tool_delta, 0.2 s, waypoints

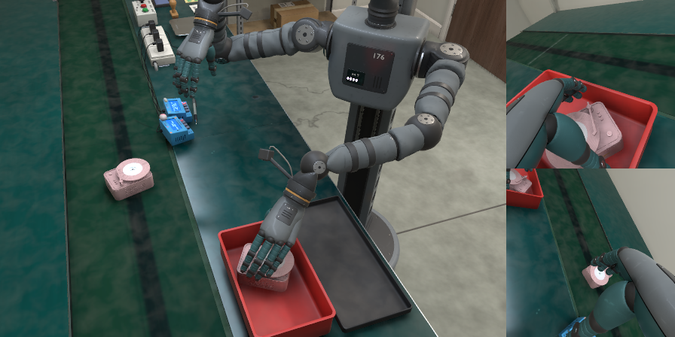R -131 628 1058, 0 100 0, -45 0 -89, 96, tips 15 -12 123, 21 106 124, 4 106 125, -13 107 122, -28 104 102. L 10 798 646, -38 93 3, 34 11 94, 96, tips 9 11 123, 21 -116 118, 4 -115 124, -14 -116 119, -28 -114 95. Camera 867, 0 66 75, 100 0 0

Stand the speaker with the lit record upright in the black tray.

R500500500 L504499471500500500500t500500500i500501500m499500500r499500500l500500500
